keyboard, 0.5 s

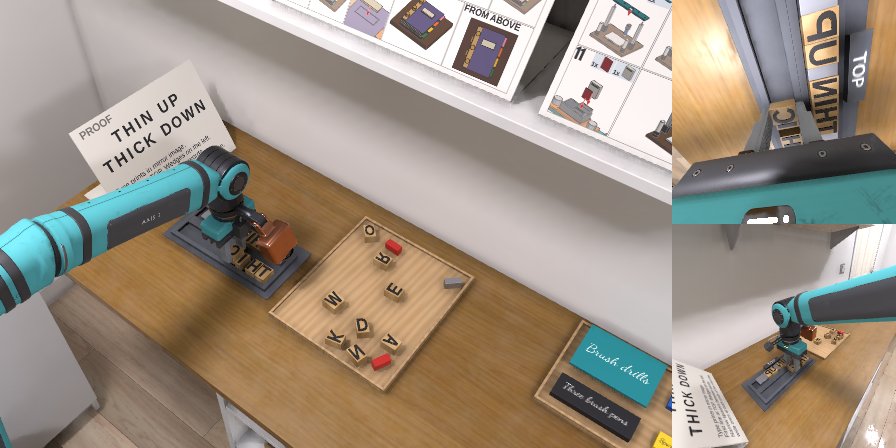R -209 1097 904, 0 100 0, 59 0 81, 33. Base. Camera 1137, 0 75 67, 100 -1 0

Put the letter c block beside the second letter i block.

> a1 f3 x5
